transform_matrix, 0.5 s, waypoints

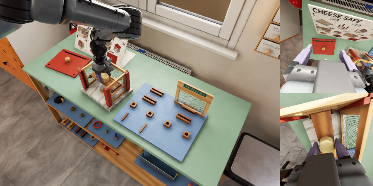R 367 -115 130, 0 0 -100, 99 -12 0, 56. L 587 259 339, 0 0 -100, 0 -100 0, 94. Base. Camera -177 -714 978, 52 34 -79, 55 -84 0
right matrix: 0.115 0.993 -0.002 0.367 0.993 -0.115 0.001 -0.115 0.001 -0.002 -1.000 0.130; gripper: 0.056
left matrix: 1.000 0.000 0.000 0.587 0.000 -1.000 0.000 0.259 0.000 0.000 -1.000 0.339; gripper: 0.094
base: 0.000 0.000 0.000

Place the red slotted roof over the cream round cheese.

right matrix: 0.107 0.994 0.001 0.367 0.994 -0.107 -0.001 -0.115 -0.001 0.001 -1.000 0.142; gripper: 0.068
left matrix: 1.000 -0.001 0.000 0.587 -0.001 -1.000 0.000 0.259 0.000 0.000 -1.000 0.339
